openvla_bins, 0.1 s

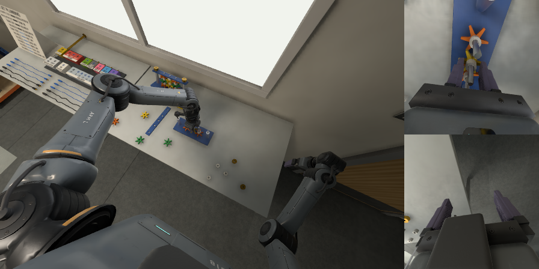R 510 187 730, 0 36 93, 89 43 -17, 94. L -56 -44 860, 0 36 93, 45 -83 33, 34. Base. Head 28 69. Camera 849, 0 -36 -93

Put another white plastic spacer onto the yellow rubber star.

128 128 128 128 128 128 255 128 128 128 128 128 128 92 128 128 128 128 128
